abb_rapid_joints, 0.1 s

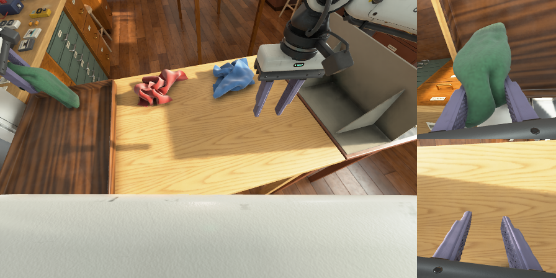R joints 95 41 -86 110 -84 96 -116, 420 -160 178, 0 0 -100, -8 100 0, 49. L joints 84 60 -79 57 -109 80 -80, 573 600 139, 21 23 -95, -95 -19 -26, 47. Torso joints 358. Base. Head 0 60. Camera 137 0 510, 50 0 -87, 0 -100 0
T_ROB_R: MoveAbsJ [95.0,41.5,-85.9,109.9,-83.8,95.7,-115.7], vmax, fine, tool0;
T_ROB_R: g_MoveTo 49.3;
T_ROB_L: MoveAbsJ [84.1,60.1,-78.8,56.7,-108.6,80.4,-80.2], vmax, fine, tool0;
T_ROB_L: g_MoveTo 47.2;
Set_torso [357.5];
Set_base [0.0,0.0,0.0];
Set_head [0.1,59.9];

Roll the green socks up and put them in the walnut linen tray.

T_ROB_R: MoveAbsJ [95.3,41.4,-85.6,109.8,-83.4,96.1,-115.7], vmax, fine, tool0;
T_ROB_L: MoveAbsJ [86.0,59.9,-78.6,55.9,-108.7,82.3,-81.4], vmax, fine, tool0;
T_ROB_L: g_MoveTo 47.0;
Set_torso [354.4];
Set_base [0.0,-0.1,0.0];
